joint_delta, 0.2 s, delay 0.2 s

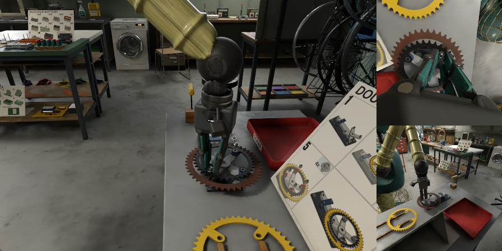R joints 150 -9 -50 124 39 -50 -83, 496 -517 965, 0 1 -100, -20 98 1, 17. Torso joints 505. Base. Camera 75 -714 1312, 74 47 -48, 53 -85 0

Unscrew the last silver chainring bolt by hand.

R398442396496623415918500 T501 B500500500
